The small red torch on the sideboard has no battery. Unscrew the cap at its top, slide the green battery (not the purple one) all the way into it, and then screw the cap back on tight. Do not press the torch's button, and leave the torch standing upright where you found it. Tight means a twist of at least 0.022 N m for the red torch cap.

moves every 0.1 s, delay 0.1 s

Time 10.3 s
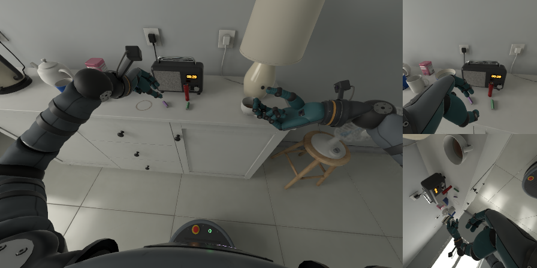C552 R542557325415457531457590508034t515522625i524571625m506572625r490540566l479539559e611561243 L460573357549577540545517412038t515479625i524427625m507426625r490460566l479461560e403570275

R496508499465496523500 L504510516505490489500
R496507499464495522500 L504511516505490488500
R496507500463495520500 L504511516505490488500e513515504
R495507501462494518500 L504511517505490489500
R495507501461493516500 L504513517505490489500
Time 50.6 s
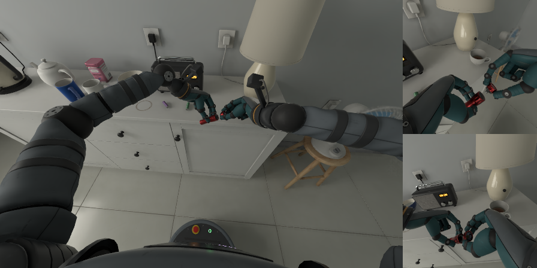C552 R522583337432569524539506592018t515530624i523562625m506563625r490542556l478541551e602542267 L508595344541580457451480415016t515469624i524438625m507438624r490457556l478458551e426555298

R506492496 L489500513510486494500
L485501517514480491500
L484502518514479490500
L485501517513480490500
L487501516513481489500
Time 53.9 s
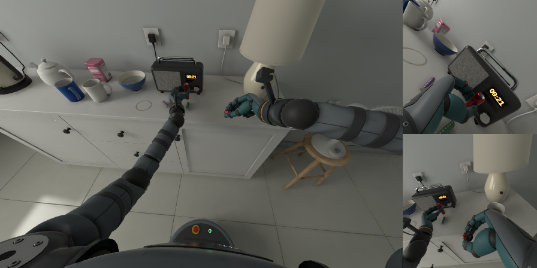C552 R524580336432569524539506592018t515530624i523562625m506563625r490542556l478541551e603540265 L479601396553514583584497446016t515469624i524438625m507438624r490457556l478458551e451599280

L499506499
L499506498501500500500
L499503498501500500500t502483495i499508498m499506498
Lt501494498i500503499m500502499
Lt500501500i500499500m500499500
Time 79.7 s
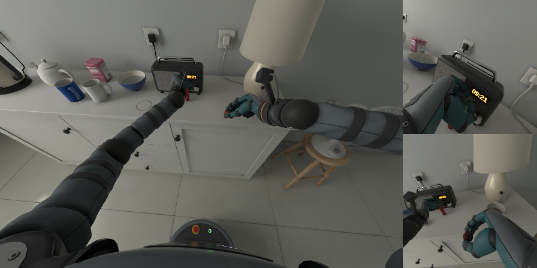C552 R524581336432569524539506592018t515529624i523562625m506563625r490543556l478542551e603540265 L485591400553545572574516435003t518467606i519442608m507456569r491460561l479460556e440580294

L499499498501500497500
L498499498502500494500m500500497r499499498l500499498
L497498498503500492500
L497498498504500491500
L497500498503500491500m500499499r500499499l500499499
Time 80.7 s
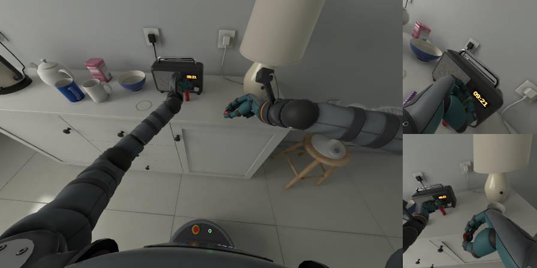C552 R524581336432569524539506592018t515529624i523562625m506563625r490543556l478542551e603540265 L483591400562524575577503436003t518467606i518442608m507455564r490459558l478459552e440587290

L498502497502500494500
L498502498502500495500
hold
hold
hold
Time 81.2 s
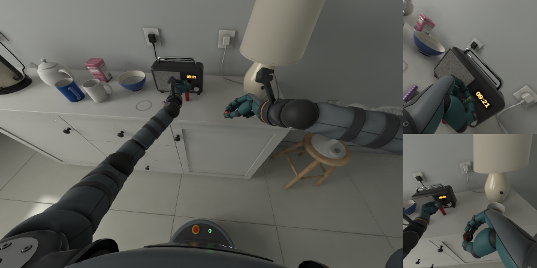C552 R524581336432569524539506592018t515529624i523562625m506563625r490543556l478542551e603540265 L483592399563517575577499436003t518467606i518442608m507455564r490459557l478459552e441589288

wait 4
Lt499498499r500499500
hold
hold
hold
L499500499
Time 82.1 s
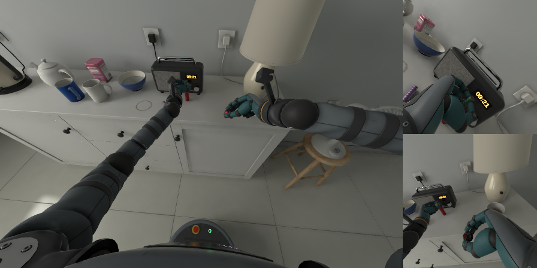C552 R524581336432569524539506592018t515529624i523562625m506563625r490543556l478542551e603540265 L483592399563517575577500436003t517467606i518442608m507455564r490458557l478459552e441589288

L499502499
L499503498e507505498
L498504498t500499499e508506497
Li500501500
Lt500501500i500499500
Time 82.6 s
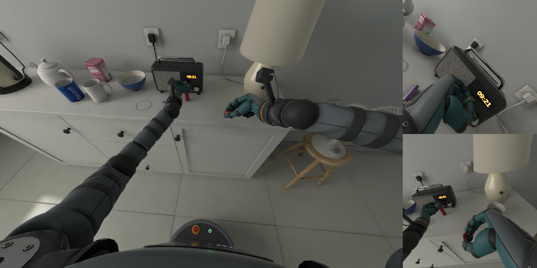C552 R524581336432569524539506592018t515529624i523562625m506563625r490543556l478542551e603540265 L482594399563517575577499436003t517467607i518442608m507455564r490458558l478459552e442591287

Lt500502500i500499500
Lt500503500i500498499
Lt500503500i500498499
Lt500505500i499493500m500500502r500500501l500501501
Lt500505501i499492500m500501505r500500503l501502503
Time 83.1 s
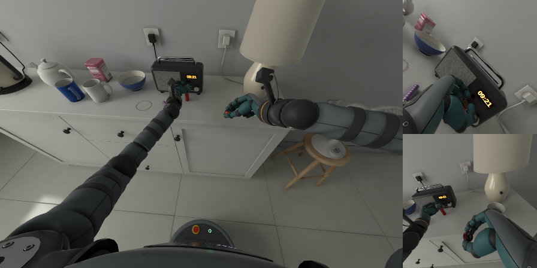C552 R524581336432569524539506592018t515529624i523562625m506563625r490543556l478542551e603540265 L482594399563517575577500436008t517471606i518439608m507455564r490458558l478459552e442591287

Lt500503500m500500506r500501504l500501502
Rt500512497m500494498 Lm500500506r500500504l501502503
Lm500501505r500500503l501502503
hold
Lr500500502l500500502
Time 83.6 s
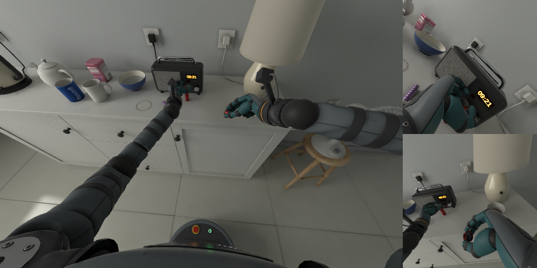C552 R524581336432569524539506592018t514529624i523562625m506563625r490543556l478542551e603540265 L482594399563517575577500436015t517474607i517431608m507456572r490458563l479462556e442591287

hold
hold
L497499496r500501501l500499501
L494499492
L489499486r500501501l500499501
L486500481500499499500t500503500i500498500
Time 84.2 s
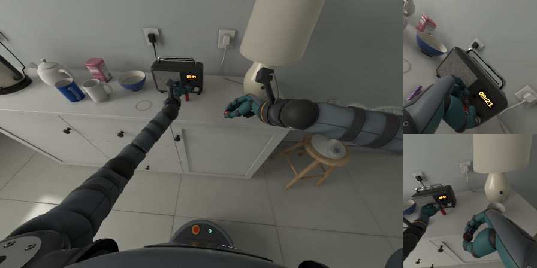C552 R524581336432569524539506592018t514529624i523562625m506563625r490543556l478542551e603540265 L480593396563517575577499436015t517474607i517431608m507457574r490459565l479461559e439592285

L486506480501496499500t499508501i499492500
L489511481501493500500t498512505i498487505
L494512485501493500500t498510505
L497510491501495500500
L499506495500497500500
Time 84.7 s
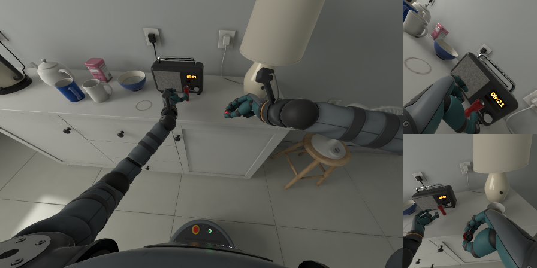C552 R524581337432569524539506592018t514529624i523562625m506563625r490543556l478542551e603540265 L475599388556516582583500444035t515487612i515418613m507457574r490460566l479461559e438600277

L499501498
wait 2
Lt500501501i500499502m499500501
Lt501505506i501493507m499499512
Lt501513511i503485511m498489532
Lt499519510i504481508m499461546
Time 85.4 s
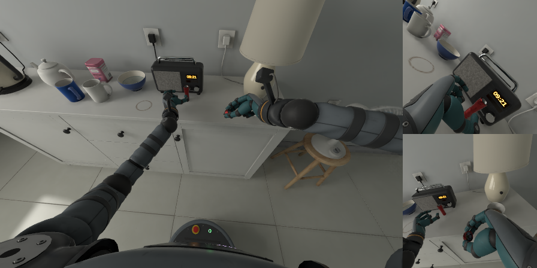C552 R524581337432569524539506592018t514529624i523562625m506563625r490543556l478542551e603540265 L475599388555517582583500445042t516492616i515412619m506457582r490460566l479461559e438600277

Lt498516505i507486504m501441536
Lt501509500i506494500m502456516
Lt500504499i504498500m502475502
Rt502512497 Lm500490499
hold
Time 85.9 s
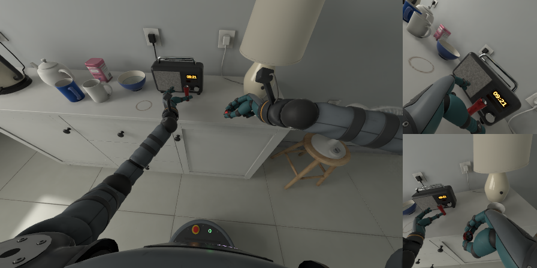C552 R524581337432569524539506592018t514529624i523562625m506563625r490543556l478542551e603540265 L475599388555517582583500445096t515511623i523396625m506397626r490460566l479461559e438600277

hold
Lt500497501i500501500m500501500
Lt500490501i500507501m500507500
L500500500t500489501i500511501m500512500
L501501501t500488500i500508499m500512500
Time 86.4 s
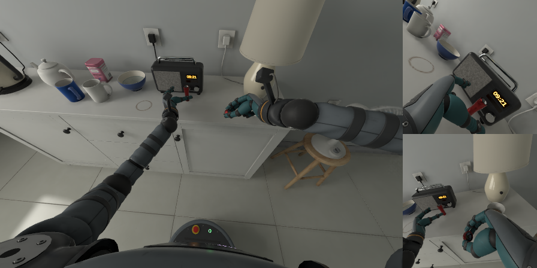C552 R524581337432569524539506592018t515529624i523562625m506563625r490543556l478542551e603540265 L475599388555517582583500445089t515505625i523402627m506399625r490460566l479461559e438600277

L502501502t500489500i500505498m500512500
L502501502t500488500i500507499m500512500
L502500502t500486500i500511500m500512500
L502501503t500488500i500512500m500512500
L502501503t500490500i500512500m500512500
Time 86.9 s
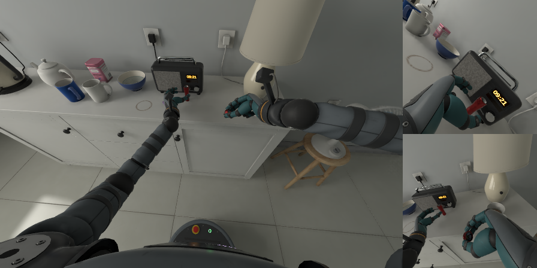C552 R524581337432569524539506592018t515529624i523562625m506563625r490543556l478542551e603540265 L476600390555517582583500445053t515486625i523417625m506419625r490460566l479461559e441600278

L502502502t500501500i500504500m501500500
L502502502t500496499i500503499m500502499e510501502
L502501503t500499500i500502500m500503500e512502501
L502502502t500496500i500504500e511501502
L502501502m500503500
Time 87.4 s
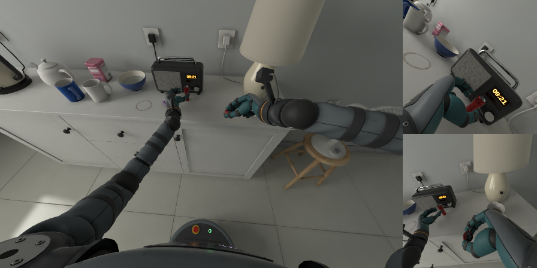C552 R524580337432569524539506592018t515529624i523562625m506563625r490543556l478542551e603540265 L477601392555516582583500445038t515479624i523426625m506427625r490460566l479461559e445600279

L502501502t500496500i500501500
L502501503t501488497i500505499m500506498r500500498l500500498
L501502503t500498500i500501500m500501500r500500501l501500500
L502501502501500500500t500503501i500501501m500499501r500500501l500500501
L502501502
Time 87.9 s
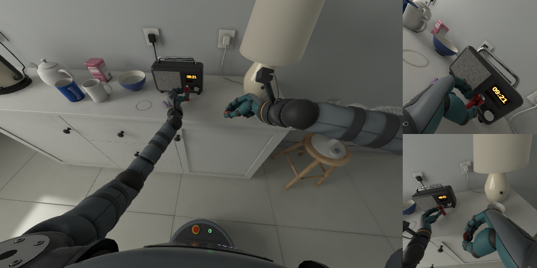C552 R524581337432569524539506592018t515529624i523562625m506563625r490543556l478542551e603540265 L478602394555516582583500445026t515472624i523430625m506431624r490460565l479461559e447599280

L502501502
Rt500513497 L501501502
L500500501
L500500500
hold
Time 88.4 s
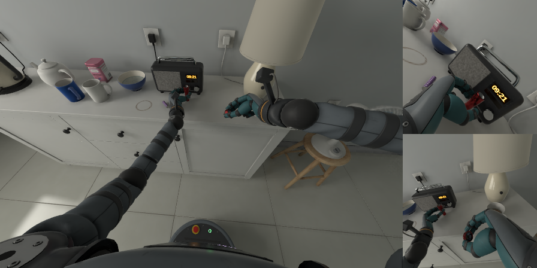C552 R524581336432569524539506592018t514530625i523562625m506563625r490543556l478542551e603540265 L479603395555516582583500445031t515476625i523430626m506430625r490460566l478461560e449599281

hold
Lt500496500i500505500m500503500
Lt500494500i500507500m500508500
L499499499t500494500i500507500m500510500
Lt500494500i500507500m500505500
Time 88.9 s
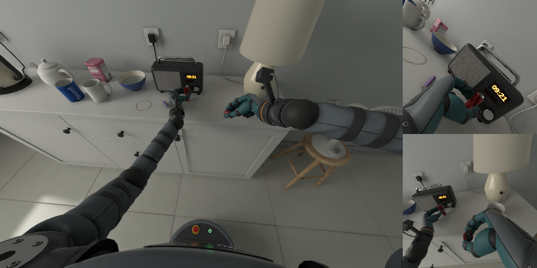C552 R524581336432569524539506592018t514530625i523562625m506563625r490543556l478542551e603540265 L480603396555516582583500445020t515471625i523436626m506437626r490460566l478461560e449599281

Lt500499499i500503499m500501499
Lt501491497i500505498m500503498r500500499l501500499
Lt501482494i499508497m500507497r500500497l501500497
Lt502476492i498511496m500510496
Lt502478492r500500497l501500497
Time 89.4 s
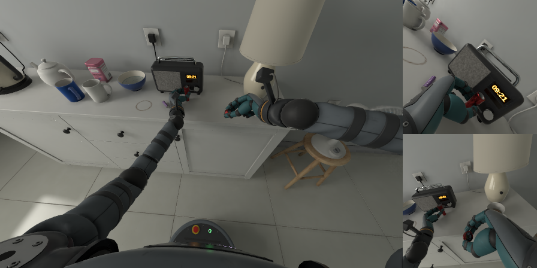C552 R524581336432569524539506592018t514530625i523562625m506563625r490543556l478542551e603540265 L480603396555516582583500445016t515469624i524438626m507438625r490460564l479461557e449599281

Li498512496m499510496r500500497
Ll500500498
Lr500500497l500500498
hold
L499498499t503479493r499500497l500499498
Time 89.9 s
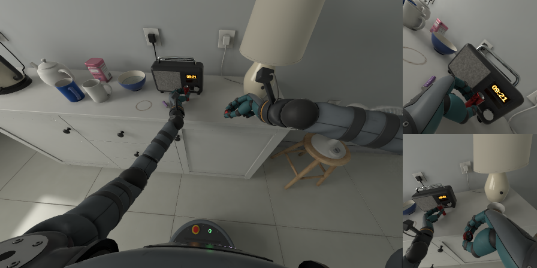C552 R524581336432569524539506592018t514530625i523562625m506563625r490543556l478542551e603540265 L480603396555516582583500445016t515469624i523438625m506438625r491460560l479461554e449599281

L499495499
L500490498
L502484495500501502500r500499499l500499498
L504480490500502505500
L509482479500504512500
